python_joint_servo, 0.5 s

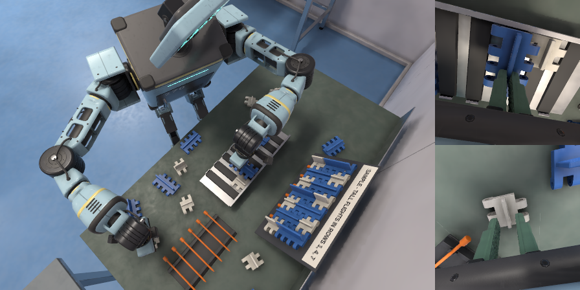R joints 121 50 -97 77 -87 86 -54, 587 -377 47, 0 0 -100, -99 15 0, 24. L joints 129 18 -99 90 -79 85 -88, 512 42 94, 0 0 -100, 34 -94 0, 5. Torso joints 395. Base. Camera 762 -196 962, -38 20 -90, 48 88 -1
right.servo_j([2.107, 0.878, -1.687, 1.352, -1.520, 1.508, -0.950])
right.gripper.move(0.024)
left.servo_j([2.250, 0.307, -1.723, 1.578, -1.384, 1.477, -1.543])
left.gripper.move(0.005)
torso.move(0.395)
base.move(0.000, 0.000, 0.000)

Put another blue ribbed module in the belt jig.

right.servo_j([2.102, 0.882, -1.687, 1.357, -1.523, 1.502, -0.950])
left.servo_j([2.244, 0.307, -1.724, 1.572, -1.381, 1.479, -1.549])
left.gripper.move(0.000)
